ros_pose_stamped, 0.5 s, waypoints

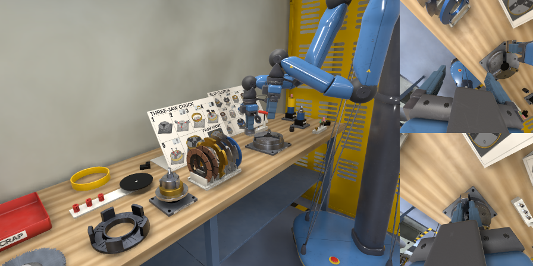R 499 -34 126, 0 0 -100, 37 -93 0, 16. L 412 141 247, 12 -3 -99, 0 -100 3, 94. Base. Camera 495 1217 533, 20 -92 -33, -98 -19 -7
right_pose: {position: {x: 0.4991, y: -0.0343, z: 0.1263}, orientation: {x: -0.982, y: -0.190, z: 0.001, w: 0.002}}
right_gripper: {position: 0.0158}
left_pose: {position: {x: 0.4117, y: 0.1411, z: 0.2469}, orientation: {x: 0.998, y: 0.000, z: 0.059, w: 0.015}}
left_gripper: {position: 0.0940}
base: {forward: 0.0000, left: 0.0000, turn_left: 0.000}

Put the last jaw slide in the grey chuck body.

right_pose: {position: {x: 0.4956, y: -0.0318, z: 0.0798}, orientation: {x: -0.982, y: -0.190, z: 0.000, w: 0.002}}
right_gripper: {position: 0.0000}
left_pose: {position: {x: 0.4113, y: 0.1409, z: 0.2472}, orientation: {x: 0.998, y: 0.000, z: 0.059, w: 0.015}}
